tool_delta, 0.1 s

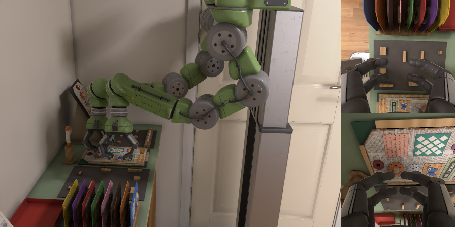R -274 697 1330, -1 97 -26, 100 0 -4, 11, tips 18 -14 131, 18 13 131, -18 10 130, -18 -10 130. L -169 623 1138, -1 95 -31, -100 0 4, 37, tips 18 27 130, 18 -26 131, -18 -26 131, -18 26 131. Base. Camera 727, 1 37 93, 100 -2 0

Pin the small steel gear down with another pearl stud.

R518524492500500500504t500499500i500503499m500505501r500495501 L500500500500500500499t500499500i500500500m500499500r500501500 B500500500
